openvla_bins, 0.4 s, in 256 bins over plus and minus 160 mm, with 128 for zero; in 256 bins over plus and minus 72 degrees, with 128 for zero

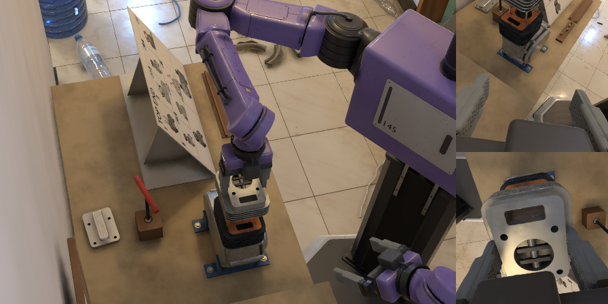R 32 66 1520, -5 59 81, -96 18 -20, 74. L 256 211 1400, -56 -15 82, 75 -51 42, 94. Base. Camera 1592, 5 -59 -80

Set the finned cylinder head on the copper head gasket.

126 138 142 128 128 128 173 128 128 128 128 128 128 255 128 128 128
